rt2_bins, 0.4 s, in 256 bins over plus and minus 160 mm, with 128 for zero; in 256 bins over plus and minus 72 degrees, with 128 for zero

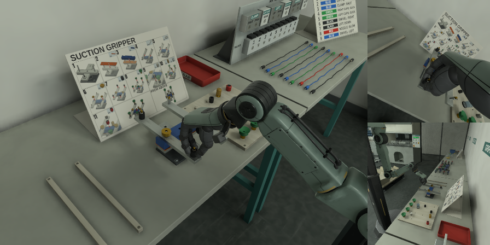R 338 -380 106, 2 -3 -100, 41 -91 4, 7, tips 19 42 148, 32 70 150, 7 67 149, -13 51 67. Base. Camera 611 143 669, -32 -71 -62, -93 36 6

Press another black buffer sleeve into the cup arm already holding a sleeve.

0 128 128 128 128 128 128 236 127 112 133 130 137 130 128 135 131 128 128 128 128 128 128
